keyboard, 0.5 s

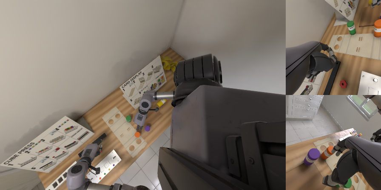R -5 830 83, 0 100 0, -38 0 -93, 72, tips 15 3 124, 24 90 125, 5 90 125, -11 40 66, -27 37 60. L -291 801 -105, 0 99 -14, 0 -14 -99, 0, tips 33 -78 95, 26 -110 121, 5 -40 64, -11 -38 59, -27 -36 55. Base. Camera 1853, 0 94 34, 100 0 0

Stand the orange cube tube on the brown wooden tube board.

R> x1 B 21 44 -8.9
